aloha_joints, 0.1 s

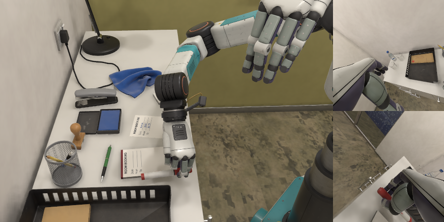R joints 20 62 -19 111 80 -60 -35, 479 -278 49, 10 -1 -100, 55 84 5, 14, tips 14 31 122, 23 60 122, 6 59 123, -8 29 64, -17 31 56. L joints 115 3 -59 83 65 -115 69, 513 -89 482, 0 0 -100, -100 0 0, 93, tips 15 10 122, 21 -103 119, 4 -105 123, -13 -106 119, -28 -102 98. Torso joints 309. Camera 933 90 724, -57 -53 -63, -68 73 0
[2.007, 0.053, -1.033, 1.446, 1.140, -2.012, 1.203, 1.00, 0.015, 0.010, 0.122, 0.021, -0.103, 0.119, 0.004, -0.105, 0.123, -0.013, -0.106, 0.119, -0.028, -0.102, 0.098, 0.348, 1.084, -0.328, 1.941, 1.402, -1.040, -0.606, 0.15, 0.014, 0.031, 0.122, 0.023, 0.060, 0.122, 0.006, 0.059, 0.123, -0.008, 0.029, 0.064, -0.017, 0.031, 0.056, 0.309]

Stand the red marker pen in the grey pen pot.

[2.007, 0.053, -1.033, 1.446, 1.140, -2.012, 1.204, 1.00, 0.015, 0.010, 0.122, 0.021, -0.103, 0.119, 0.004, -0.105, 0.123, -0.013, -0.106, 0.119, -0.028, -0.102, 0.098, 0.363, 1.103, -0.313, 1.949, 1.427, -1.060, -0.598, 0.00, 0.014, 0.040, 0.120, 0.023, 0.058, 0.122, 0.005, 0.053, 0.121, -0.008, 0.029, 0.062, -0.016, 0.031, 0.058, 0.309]
